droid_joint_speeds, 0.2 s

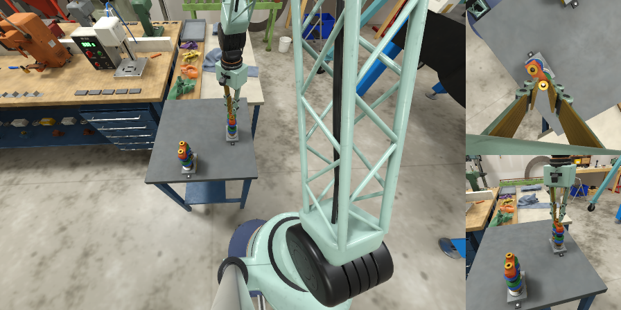R joints -15 35 114 1 31 -124, 697 179 197, 0 0 -100, 67 74 0, 24. Torso joints 260. Camera 48 207 793, 51 -3 -86, -5 -100 0

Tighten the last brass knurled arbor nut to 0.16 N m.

[0.00, 0.00, 0.01, 0.00, -0.01, 1.53, 1.00, 0.000]
